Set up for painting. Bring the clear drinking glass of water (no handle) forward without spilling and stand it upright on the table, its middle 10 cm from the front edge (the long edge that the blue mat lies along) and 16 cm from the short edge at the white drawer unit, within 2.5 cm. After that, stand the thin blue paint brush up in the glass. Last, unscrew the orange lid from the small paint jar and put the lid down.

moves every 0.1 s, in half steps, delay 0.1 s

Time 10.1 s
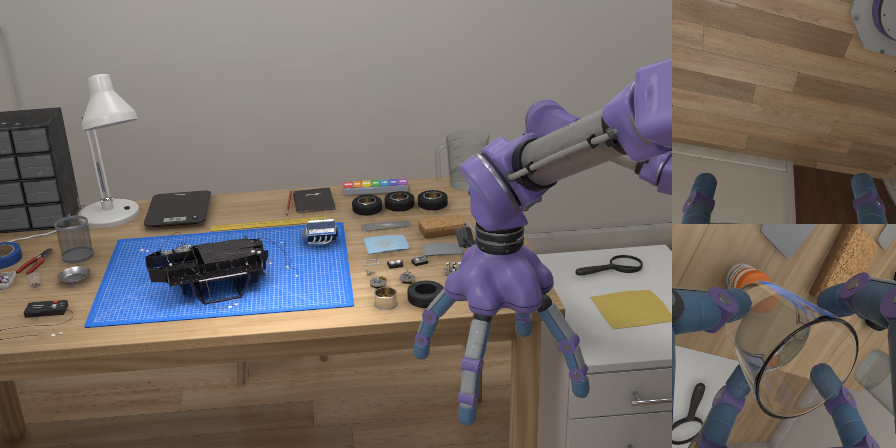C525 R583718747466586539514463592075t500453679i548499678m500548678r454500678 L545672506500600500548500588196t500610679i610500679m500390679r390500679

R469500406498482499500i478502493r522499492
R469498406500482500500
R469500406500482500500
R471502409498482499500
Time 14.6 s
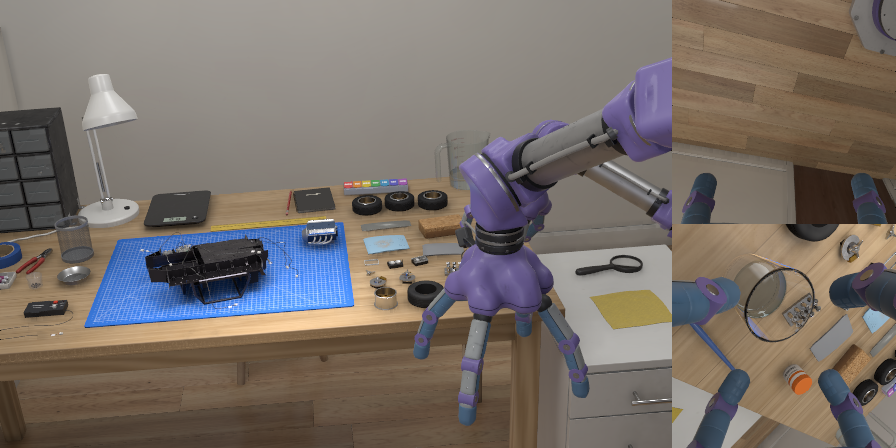C525 R573715695459587528487464592090t500446679i556500679m500555679r445500679 L545672506500600500548500588196t500610679i610500679m500390679r390500679

R518506523497492489500t500512500i488500500m500488500r512500500
R522506528496490486500t500513500i488500500m500488500r512500500
R524506531495490484500t500513500i487500500m500488500r512500500
R524504531495490482500t500513500i487500500m500488500r512500500
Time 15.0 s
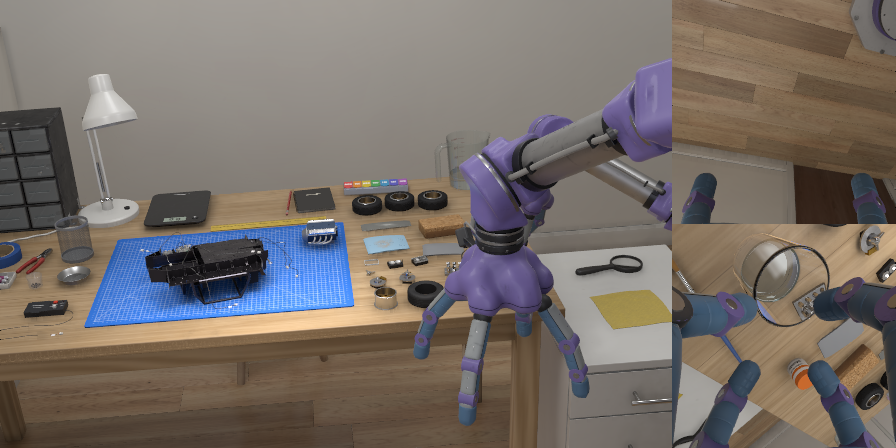C525 R576716699464590525480466592065t500459679i544500679m500544679r457500679 L545672506500600500548500588196t500610679i610500679m500390679r390500679

R526504531495488482500t500506500i487500500m500488500r512500500
R527502534495488482500t500505500i494500500m500495500r506500500
R527504534493488483500i495500500m500495500r505500500
R526506531493488483500t500505498i495500497m500495497r505500497
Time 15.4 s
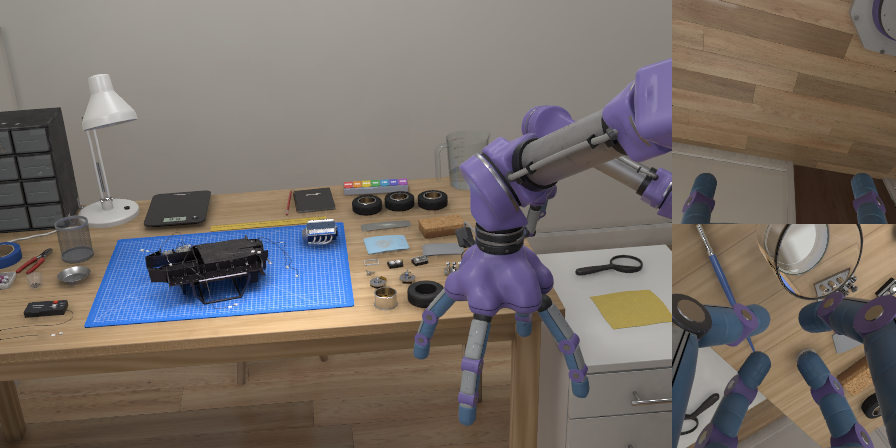C525 R583717706475595519467474591038t500471679i529500679m500529679r471500679 L545672506500600500548500588196t500610679i610500679m500390679r390500679

R526506531493488483500t500501500i498500500m500497500r502500500
R524508531493488483500r501500500
R519514527490488484500i501500501
R515520519490490486500
